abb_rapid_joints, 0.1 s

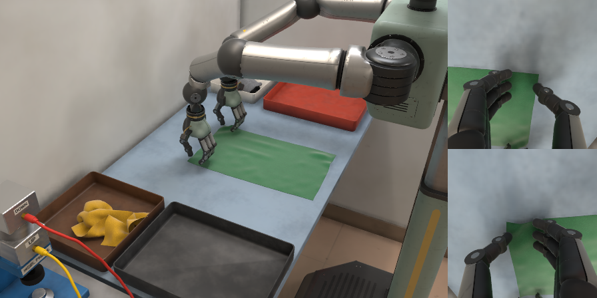R joints 90 7 -125 58 -59 17 -33, 636 -106 30, 0 0 -100, -100 1 0, 34, tips 0 -27 145, 23 26 146, 0 25 146, -23 26 146. L joints 91 10 -126 61 -58 17 -35, 635 130 31, 0 0 -100, 100 0 0, 36, tips 0 27 145, 23 -26 147, 0 -26 147, -23 -26 147. Torso joints 775. Base. Camera -46 1226 933, 39 -73 -56, -88 -47 0
T_ROB_R: MoveAbsJ [89.7,6.9,-125.4,58.3,-58.6,17.4,-33.0], vmax, fine, tool0;
T_ROB_R: g_MoveTo 33.9;
T_ROB_R: Set_thumb [0.0,-26.5,144.8];
T_ROB_R: Set_index [23.0,25.8,146.5];
T_ROB_R: Set_middle [0.0,25.0,146.4];
T_ROB_R: Set_ring [-23.0,25.8,146.2];
T_ROB_L: MoveAbsJ [90.6,10.0,-126.1,61.0,-57.9,16.8,-34.5], vmax, fine, tool0;
T_ROB_L: g_MoveTo 35.8;
T_ROB_L: Set_thumb [0.0,27.4,145.2];
T_ROB_L: Set_index [23.0,-26.0,147.1];
T_ROB_L: Set_middle [0.0,-26.1,146.7];
T_ROB_L: Set_ring [-23.0,-26.1,146.6];
Set_torso [775.1];
Set_base [0.0,0.0,0.0];

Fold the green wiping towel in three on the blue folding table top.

T_ROB_R: MoveAbsJ [89.3,6.6,-125.5,57.7,-58.5,17.4,-33.1], vmax, fine, tool0;
T_ROB_R: g_MoveTo 34.7;
T_ROB_R: Set_thumb [0.0,-27.0,144.9];
T_ROB_R: Set_index [23.0,26.0,146.4];
T_ROB_R: Set_middle [0.0,24.9,146.3];
T_ROB_R: Set_ring [-23.0,25.9,146.1];
T_ROB_L: MoveAbsJ [90.3,9.9,-126.1,60.9,-57.8,16.6,-34.5], vmax, fine, tool0;
T_ROB_L: g_MoveTo 36.0;
T_ROB_L: Set_thumb [0.0,26.9,145.1];
T_ROB_L: Set_index [23.0,-25.6,147.0];
T_ROB_L: Set_middle [0.0,-25.8,146.8];
T_ROB_L: Set_ring [-23.0,-25.9,147.1];
Set_base [-0.1,0.0,0.0];
